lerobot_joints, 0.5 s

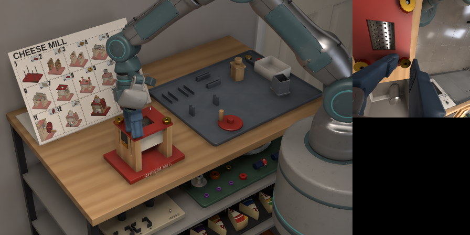R joints -44 39 93 18 59 -46, 377 431 162, -31 6 -95, -93 17 32, 31. Torso joints 269. Base. Camera -759 1073 1165, 67 -46 -59, -56 -83 1
{"j1.pos": -44.5, "j2.pos": 39.4, "j3.pos": 93.2, "j4.pos": 17.8, "j5.pos": 59.2, "j6.pos": -46.2, "grip.pos": 35, "t1.pos": 269.1, "forward.pos": 0.0, "left.pos": 0.0, "turn_left.pos": 0.0}

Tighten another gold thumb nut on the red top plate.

{"j1.pos": -45.0, "j2.pos": 41.8, "j3.pos": 89.3, "j4.pos": 15.0, "j5.pos": 64.7, "j6.pos": -55.5, "grip.pos": 30, "t1.pos": 269.1, "forward.pos": 0.0, "left.pos": -0.2, "turn_left.pos": 0.0}
